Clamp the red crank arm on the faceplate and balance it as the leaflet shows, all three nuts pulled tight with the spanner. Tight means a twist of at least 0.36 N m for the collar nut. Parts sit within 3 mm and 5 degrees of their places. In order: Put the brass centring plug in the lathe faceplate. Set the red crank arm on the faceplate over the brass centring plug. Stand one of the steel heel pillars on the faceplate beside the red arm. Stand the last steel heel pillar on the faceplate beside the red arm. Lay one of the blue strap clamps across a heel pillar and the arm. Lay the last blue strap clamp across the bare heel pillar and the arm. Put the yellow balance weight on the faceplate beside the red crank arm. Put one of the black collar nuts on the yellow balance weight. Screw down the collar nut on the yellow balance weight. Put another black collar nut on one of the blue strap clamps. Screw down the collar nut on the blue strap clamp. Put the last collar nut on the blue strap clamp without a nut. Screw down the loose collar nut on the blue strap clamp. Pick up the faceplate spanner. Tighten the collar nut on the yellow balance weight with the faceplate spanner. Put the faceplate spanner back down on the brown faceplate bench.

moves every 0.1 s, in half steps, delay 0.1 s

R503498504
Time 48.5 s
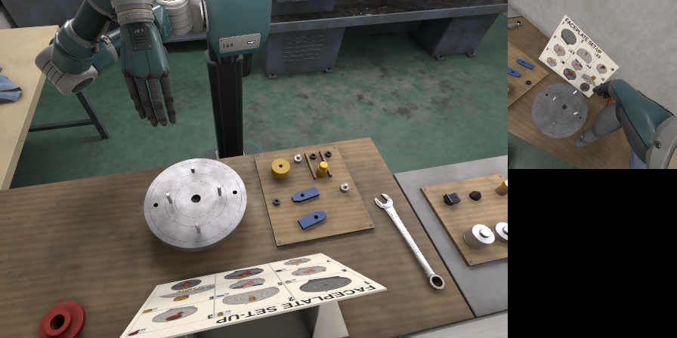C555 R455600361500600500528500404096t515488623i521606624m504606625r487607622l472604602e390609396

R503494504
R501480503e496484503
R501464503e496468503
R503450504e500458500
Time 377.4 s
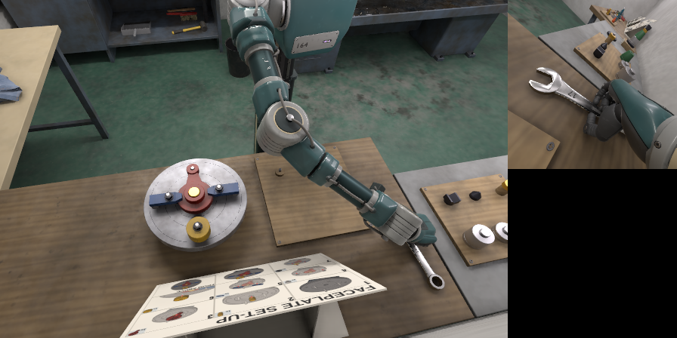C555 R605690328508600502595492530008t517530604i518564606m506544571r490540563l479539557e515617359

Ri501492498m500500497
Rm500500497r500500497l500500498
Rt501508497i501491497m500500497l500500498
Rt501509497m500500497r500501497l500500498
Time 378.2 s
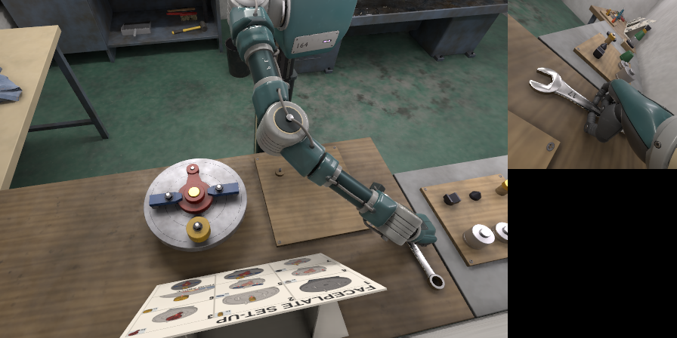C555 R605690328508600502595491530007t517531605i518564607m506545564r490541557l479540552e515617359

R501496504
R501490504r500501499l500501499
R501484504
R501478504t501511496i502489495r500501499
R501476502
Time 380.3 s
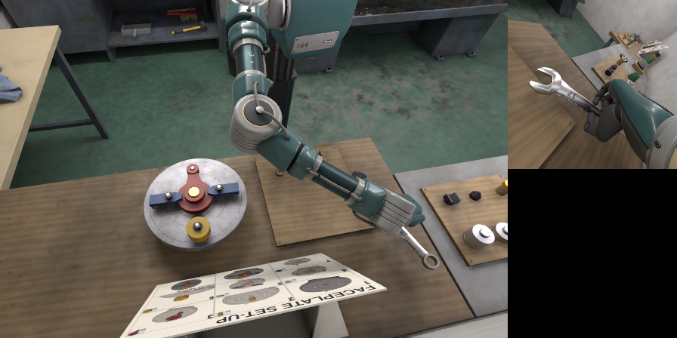C555 R589675334507600503583493555007t517532607i518564608m506545563r490543556l478542551e498609354

R434478528500466502500e466486496
R434478528500466502500
R434480528500466502500
R434480526500466502500
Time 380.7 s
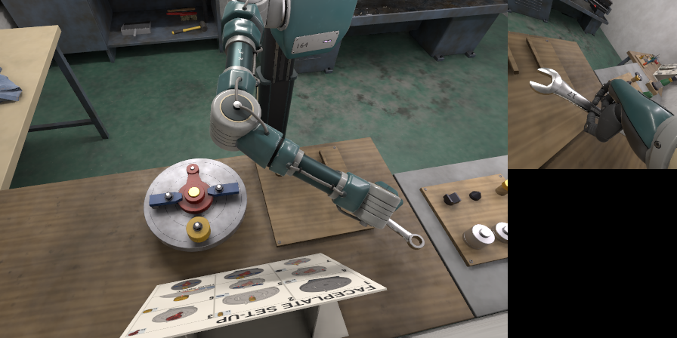C555 R575671340505600503567494574007t517532607i518564608m506545563r490543556l478542551e488606353

R434478526500466502500
R434476528498466501500e465482502
R433478530498466501500e462478503
R433478530498468501500
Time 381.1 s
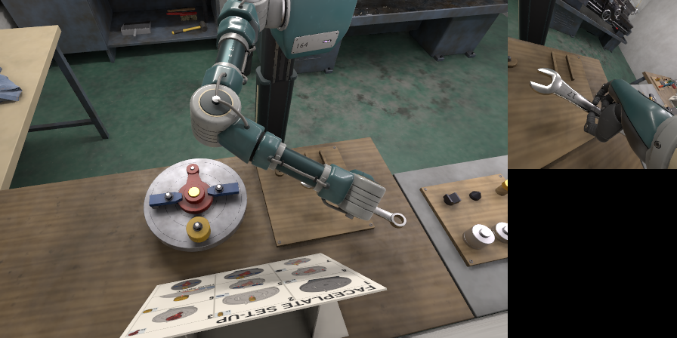C555 R560667345504600503546496589007t517532607i518564608m506545563r490543556l478542551e479603354

R432478527500468502500
R434478526500466502500
R434480528500466502500
R434478528498466501500e458482513
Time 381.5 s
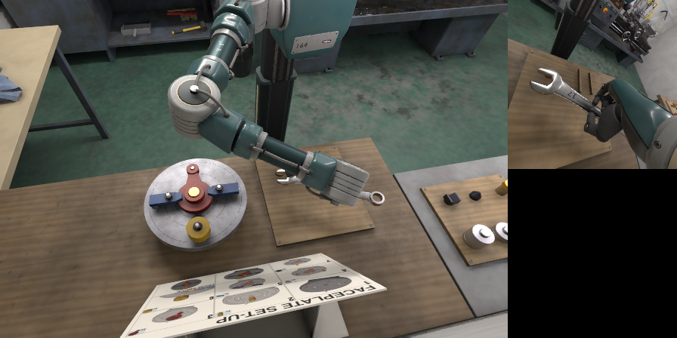C555 R543662351503600502520497598007t517532607i518564608m506545563r490543556l478542551e468599357

R434476528498466501500e460480513
R434478528498466501500e459480515
R434480528498466501500
R434480528500466502500
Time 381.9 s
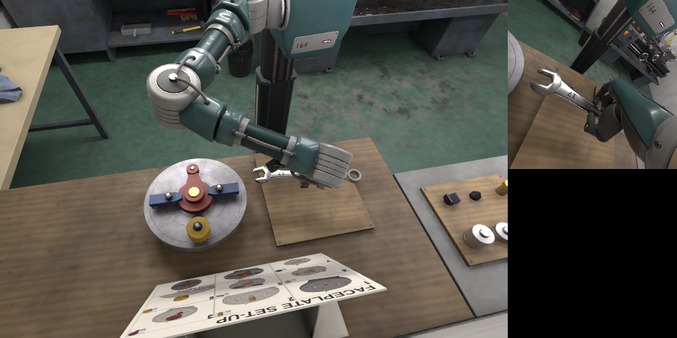C555 R529658356502600500495500600007t517532607i518564608m506545563r490543556l478542551e458595360

R434478528500466500500
R436478528498468500500
R443486526498472500500
R454498520500476502500
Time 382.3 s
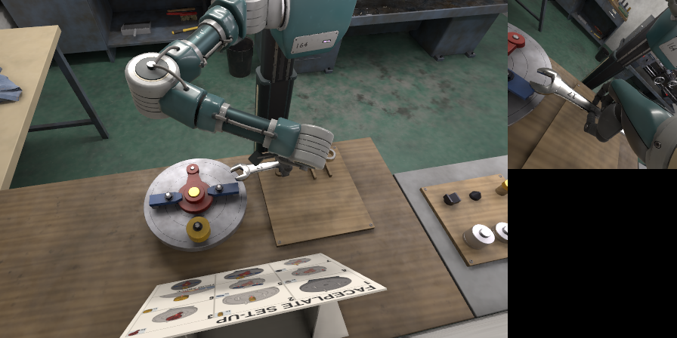C555 R514654362503600500470501596007t517532607i518564608m506545563r490543556l478542551e449593365

R473510512500484502500
R488516507
R497512503500498500500
hold
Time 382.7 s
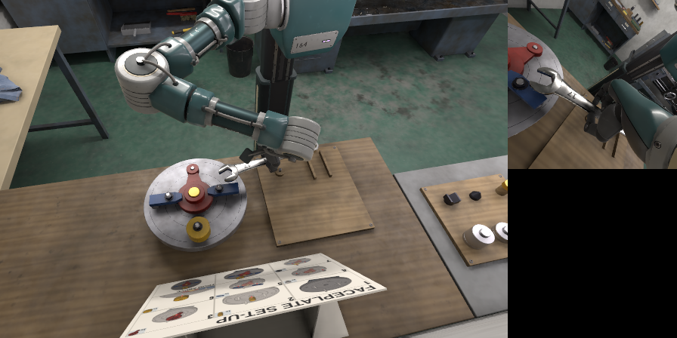C555 R509657364503600500461501592007t517532607i518564608m506545563r490543556l478542551e446594367

hold
hold
R499498504500496500500
R497502503499494498500
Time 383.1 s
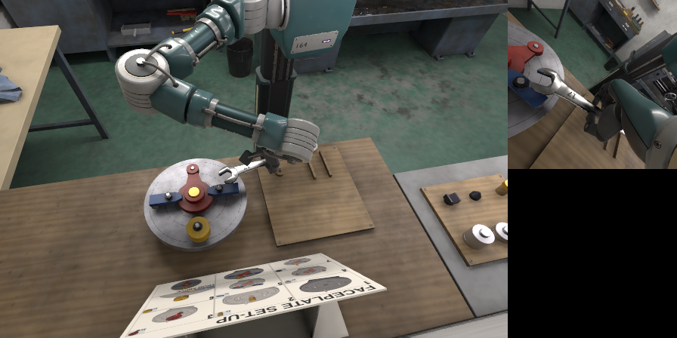C555 R509657364503600500461501592007t517532607i518564608m506545563r490543556l478542551e446594367

R497506505497492495500
R497508505497492495500
R499510504e498496501
R500512502
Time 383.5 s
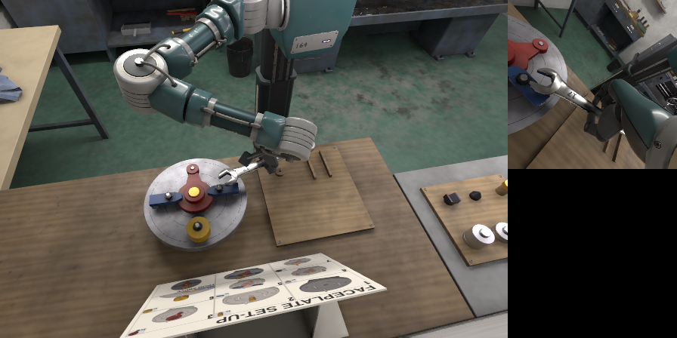C555 R508659364506600499456504590007t517532607i518564608m506545563r490543556l478542551e445595368

hold
Rt501512494
hold
hold
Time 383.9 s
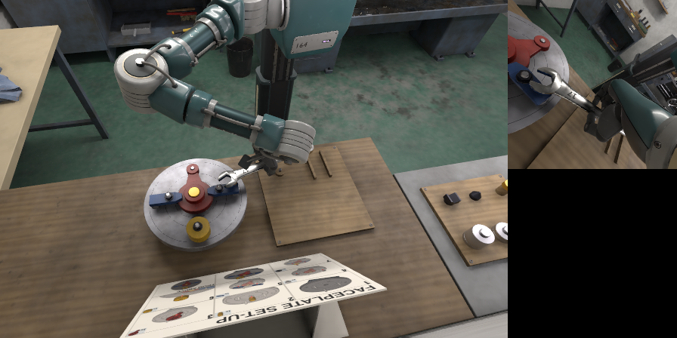C555 R508661364506600499456504590007t517532607i518564608m506545563r490543556l478542551e445595368

R504498499
R505500497
R504500499
hold
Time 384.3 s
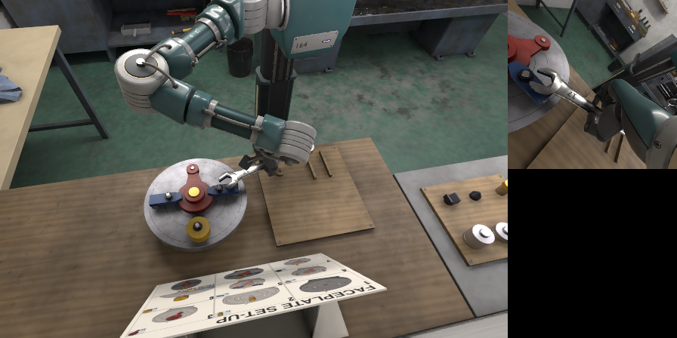C555 R508661363506600499456504590007t517532607i518564608m506545563r490543556l478542551e446595367

hold
R502502500
R502504500
R500504500
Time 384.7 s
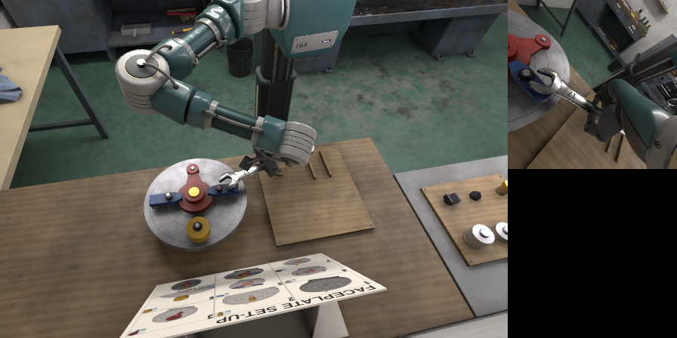C555 R508662363506600499456504590007t517532607i518564608m506545563r490543556l478542551e446595367

R500502500
R496500499
R494498499
R495498497
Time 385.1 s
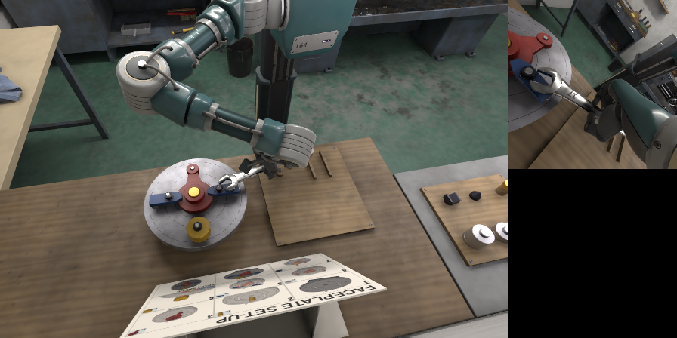C555 R508662362506600499456504590007t517532607i518564608m506545563r490543556l478542551e446595367

R493496496
R493496496
R493498496
R497498497
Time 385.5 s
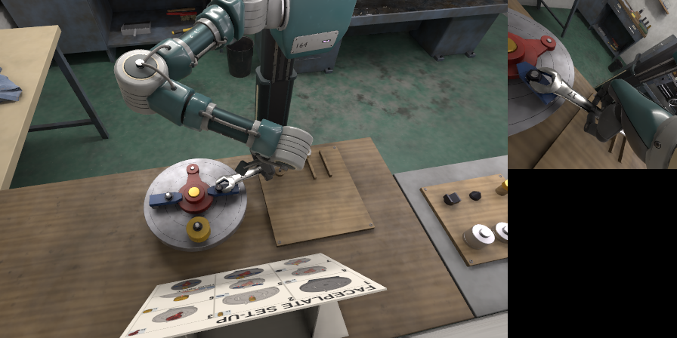C555 R506662361506600499456504590007t517532607i518564608m506545563r490543556l478542551e445595368

hold
hold
hold
R501496502503500495500
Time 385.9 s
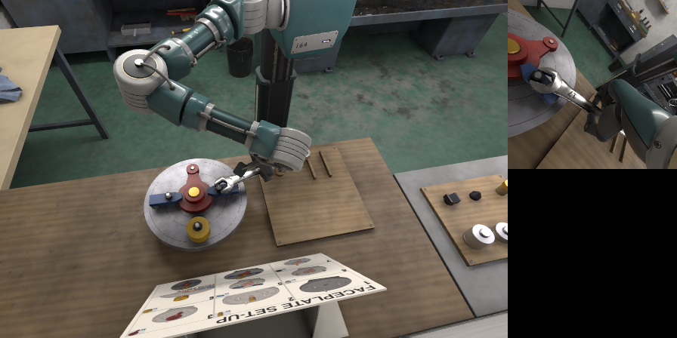C555 R505662360506600499456504590007t517532607i518564608m506545563r490543556l478542551e445595368

R501496502504500491500
R503498497503506495500
R506498491502514499500
R510498486500518500500
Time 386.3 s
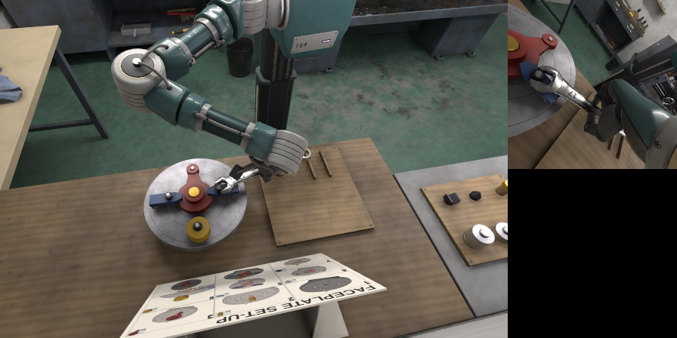C555 R506662360510600501459503591007t517532607i518564608m506545563r490543556l478542551e444596369

R510498484500520500500
R510498482500522500500
R509498480498524500500
R507498477498524500500
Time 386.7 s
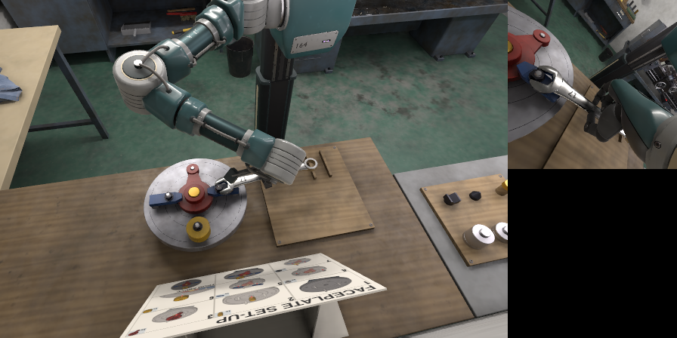C555 R507662355509600499474503596007t517532607i518564608m506545563r490543556l478542551e444596368

R508496475500526500500
R506496473500528500500
R504496474499528498500
R504496474499526498500e498496501
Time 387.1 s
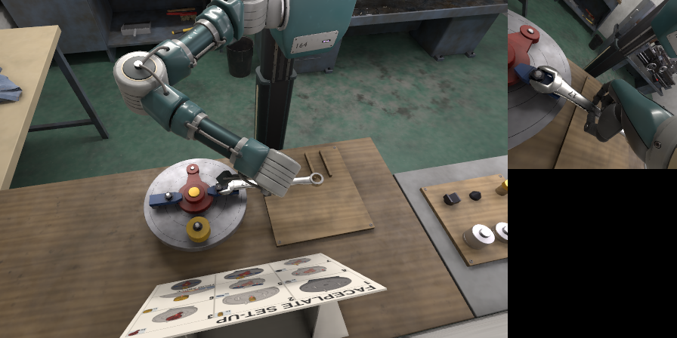C555 R509662349509600498494503600007t517532607i518564608m506545563r490543556l478542551e444597368

R502496474500526500500e498494501
R502498476500526500500e498498501
R499498477500524500500e498500501
R499498477498522500500
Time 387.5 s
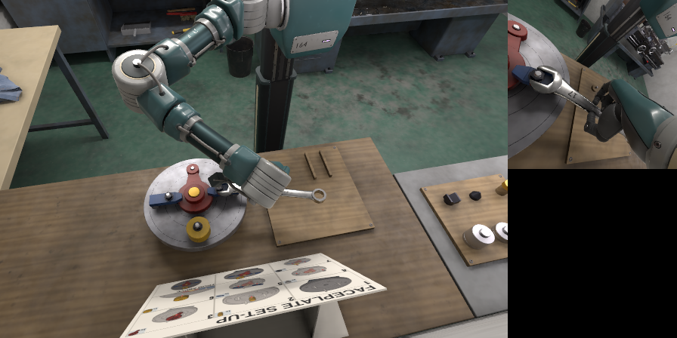C555 R509662343509600496515503599007t517532607i518564608m506545563r490543556l478542551e444596369

R497498479498522500500
R498498483500518500500
R497496485500516500500
hold
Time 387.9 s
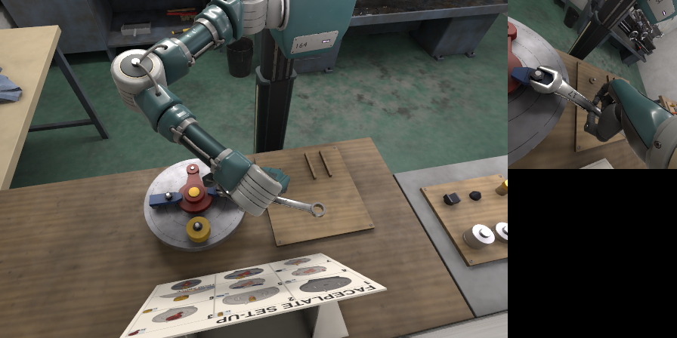C555 R508662339508600495528503596007t517532607i518564608m506545563r490543556l478542551e443596369

R500496498
hold
hold
R499498494500508500500
R497498487500514500500
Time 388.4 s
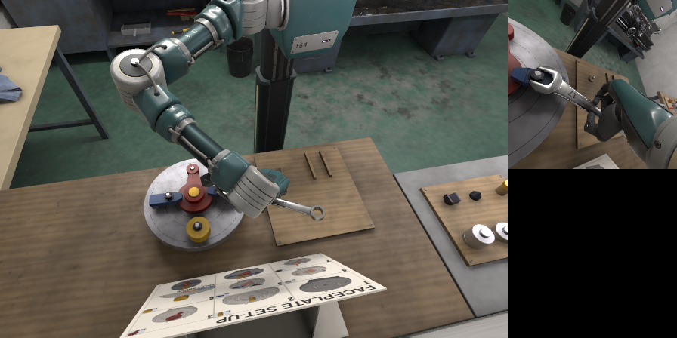C555 R508662338508600494531503595007t517532607i518564608m506545563r490543556l478542551e443596369

R494498482498518500500
R492496480498522500500
R492496482500520500500
R493498484500516500500
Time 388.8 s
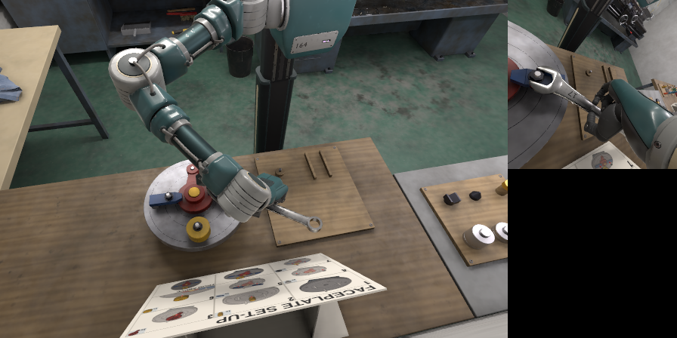C555 R506662334507600493544503590007t517532607i518565608m506545563r490543556l478542551e442597370

R496498491500510500500
hold
hold
R496498493498508500500
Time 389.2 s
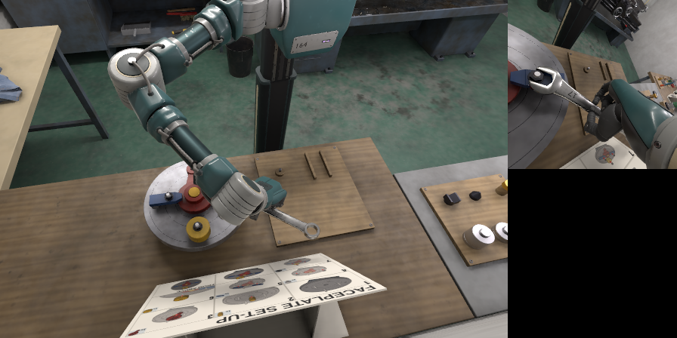C555 R506662333506600493550503587007t517533607i518565608m506545563r490543556l478542551e441597371

R491498486498516500500
R488498481500518500500
R488498483500518500500
R492498490
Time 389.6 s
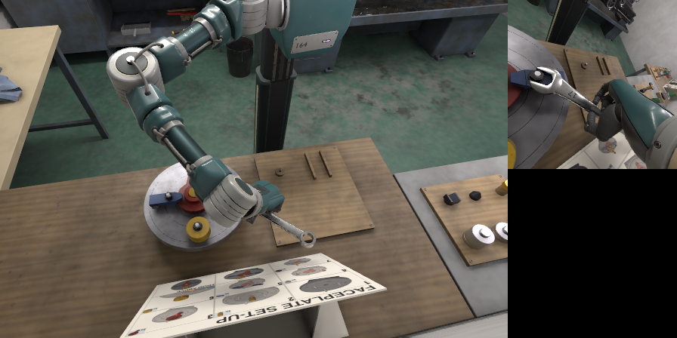C555 R504663329506600492560503580007t517533607i517565608m506545563r490543556l478542551e440597372

R497496495
hold
hold
R503498505498496500500
R506498510498490500500
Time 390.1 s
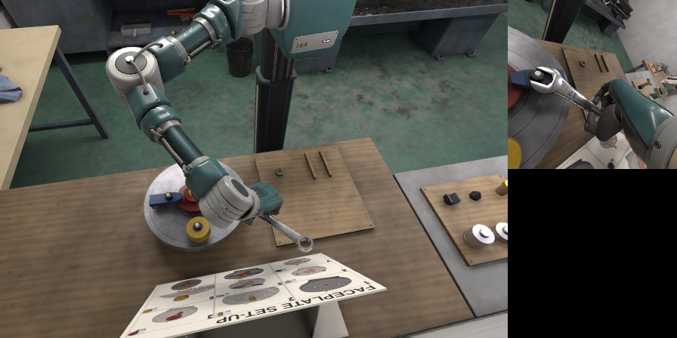C555 R503662329505600492561503579007t517533607i517565608m506545563r490543556l478542551e440597372

R509498514500484500500e508494494
R510496517500482500500t500510494
R510496519500484500500
R508496518500486502500
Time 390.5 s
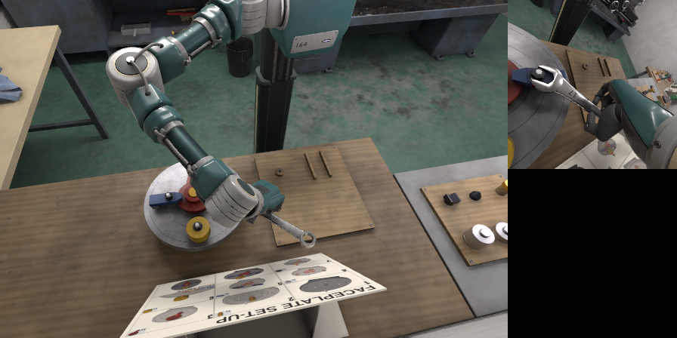C555 R505663331506599492553503585007t517532607i517565608m506545563r490543556l478542551e441596371

R507496512501492504500
R507496504504498507500
R506494499
R510492500
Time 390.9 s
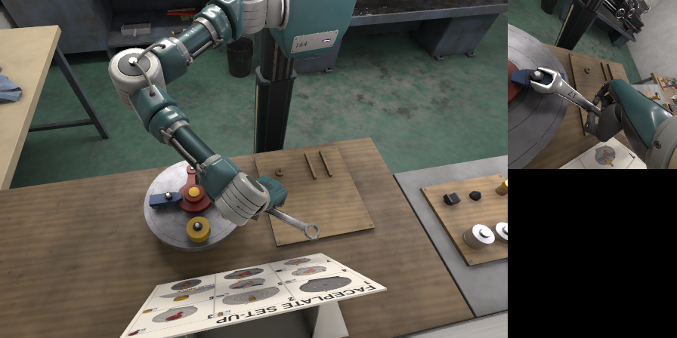C555 R506662333504600494548503588007t517532607i518564608m506545563r490543556l478542551e443596370

R512488501
R512486501
R512482501
R512480501
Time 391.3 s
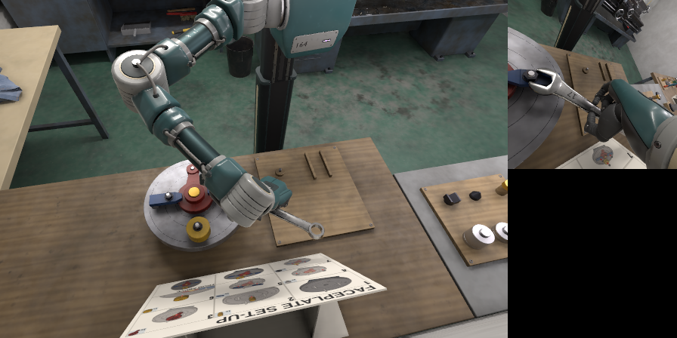C555 R508660332503600495548503588007t517532607i518564608m506545563r490543556l478542551e444596368

R512476501
R510476502
R501472502500502500500
R491470502500506500500
